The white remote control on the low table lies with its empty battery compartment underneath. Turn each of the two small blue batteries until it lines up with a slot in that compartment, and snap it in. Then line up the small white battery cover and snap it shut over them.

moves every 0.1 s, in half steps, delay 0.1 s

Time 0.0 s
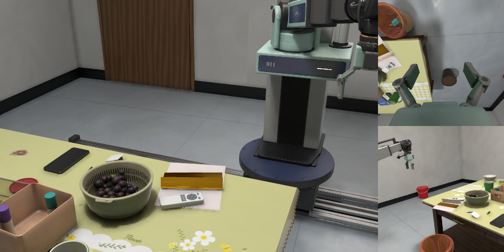C525 R604591474500600500591500459096e604539499

hold
R496502499501496502500
R487504499499492502462
R473512500500480506500
R454520499499466513500
R432528497499450519500
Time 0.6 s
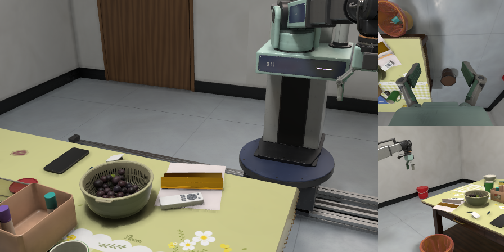C525 R600593474497600499595503468057e602540499

R413536496500438523500
R401540497503432526500
R397544497506428529500
R395544497509426531500
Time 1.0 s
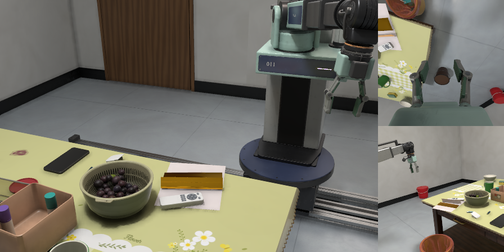C525 R587598474486599497599514500058e595546500

R397546497513426532500
R394546495515426531500
R393546496518428532500
R393544498520428534500
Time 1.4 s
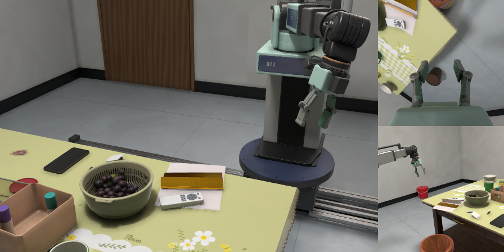C525 R567607474469595495583530547058e588555501

R394544500524430533500
R395544497527430534500
R395544497528432533500
R395544497531434535500
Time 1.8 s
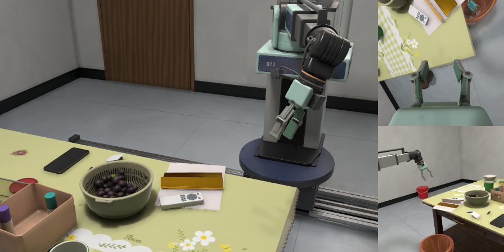C525 R551614473456589493556534576058e580565502

R397544497535436536500
R395544497537438535500
R397546497539438534500
R397554497539444533500
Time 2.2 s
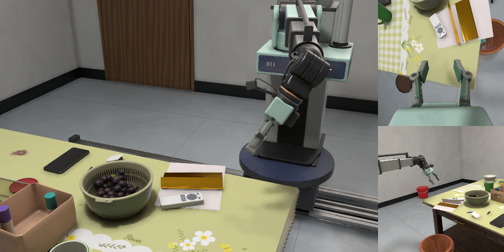C525 R531622473440580491513521597058e571575502

R403572497536450531500
R417584495528462525500
R436590494520476517500
R457580494511488509500
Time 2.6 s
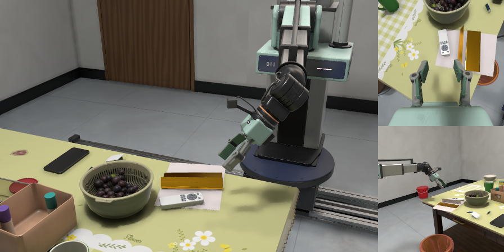C525 R516634472431572489487503599058e563590502

R472564496
R485540498
hold
hold
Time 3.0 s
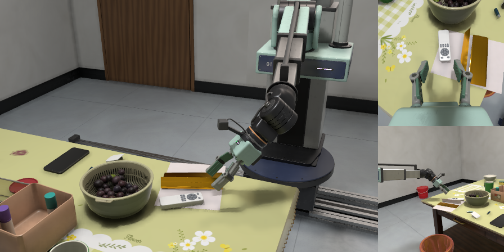C525 R512643472430571489485500599058e560598501

R500502500
hold
hold
R492508502
R482518503500498500500
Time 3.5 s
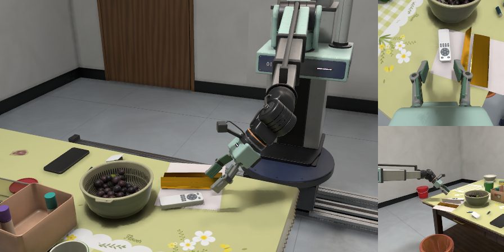C525 R512643472430571489485501599058e560598501

R464534506
R452544508
R450548506500498500500
R457544504
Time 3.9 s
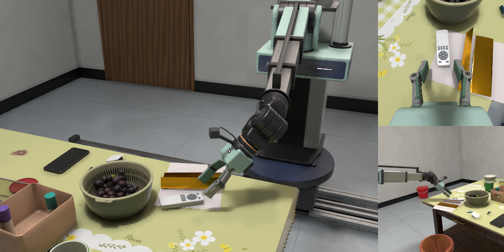C525 R505650473430571488484501599058e554604502

R469536501
R479530498
R489518497
R493510498500500500479
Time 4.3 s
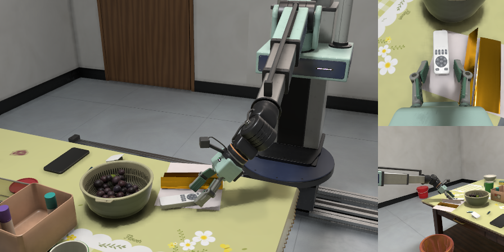C525 R501655473430571488483501599058e550609502

R498502501
hold
hold
hold
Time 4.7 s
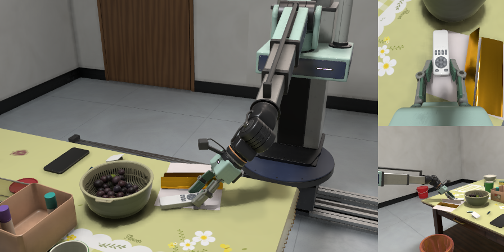C525 R501655473430571488483501599038e550609502

hold
R500498500
R502488501
R506470500
R511440503498502501500
R515412502494504500500
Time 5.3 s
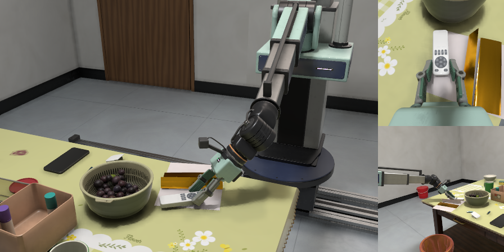C525 R502651473430571488484501599038e550605502

R513396502482518501500
R509392502467536501500
R500406500452552501500
R493422498442562502500
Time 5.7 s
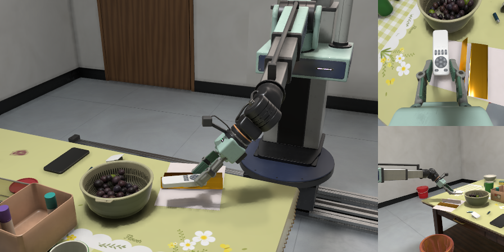C525 R503636473429569488496512599038e553592503

R487440498434566502500
R485456500431566505500
R485470500429564506500
R486484502429564506500
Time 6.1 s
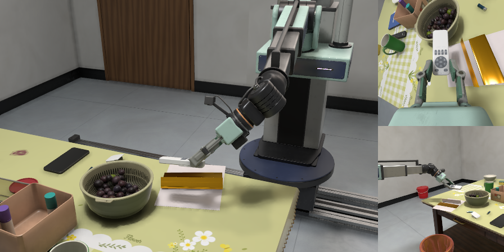C525 R502626473424564491530547583038e554587501

R485492500427562507500
R487498499425560507500
R487498499423558508500
R487498499423558508500
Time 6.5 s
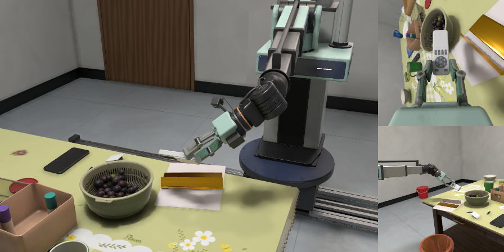C525 R500625473419558493550576542038e554589500

R487498499423556508500
R487500499421554508500
R487500499420552511500
R485500500418550511500
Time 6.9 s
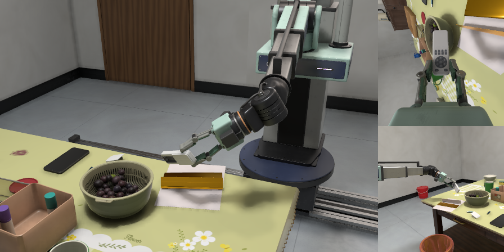C525 R497625473414550496550584481038e554592498

R485498498418548511500
R487498498416546512500
R487498498416546512500
R487500499416544512500
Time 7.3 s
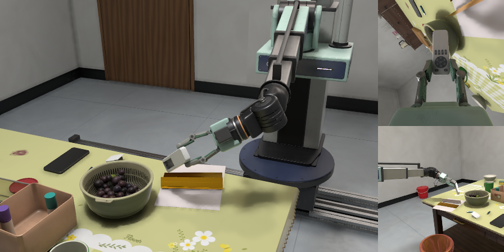C525 R495625472410544498535570437038e554596496

R487508499414542512500
R487518499415540514500
R491540498419536515500
R496556499427530513500
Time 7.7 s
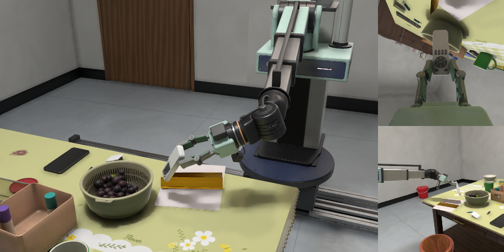C525 R493627472406535501509527404038e554602495

R500560500443522510500
R500548500460514507500
R500530500478508504500
hold
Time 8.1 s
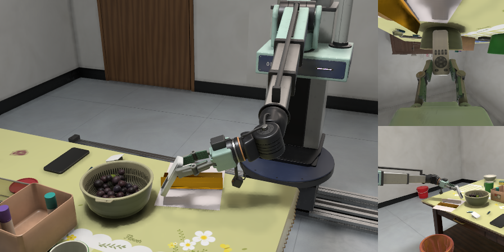C525 R492635472405531502498501400038e554611494

hold
hold
hold
R502510499499500498500
R504520501500500494500
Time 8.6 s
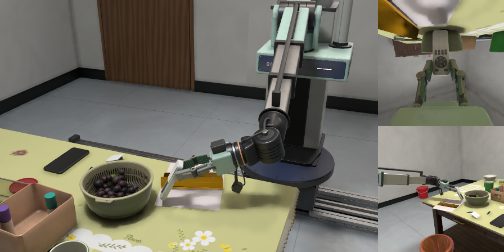C525 R492636472405530502497499400038e554612494

R513528501499500484500
R523528500499500469500
R531526499499500454500
R537528500498500444500
